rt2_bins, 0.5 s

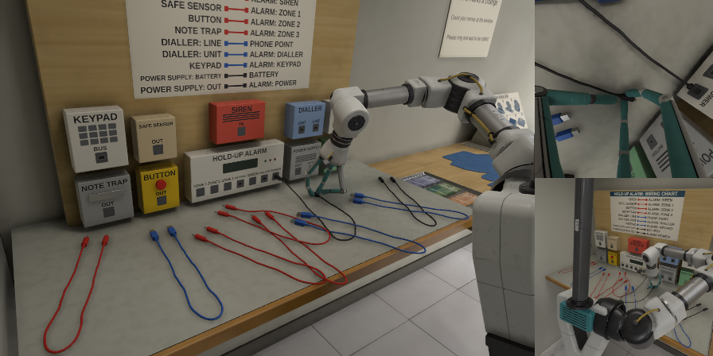R 632 -116 12, 34 -5 -94, 93 -14 35, 15, tips 0 -19 167, 11 4 200, -9 6 200. Base. Camera -26 717 495, 67 -63 -39, -67 -74 5

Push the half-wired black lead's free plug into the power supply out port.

0 155 117 160 128 128 128 255 128 128 128 128 128 128 129 129 128 128 128 128
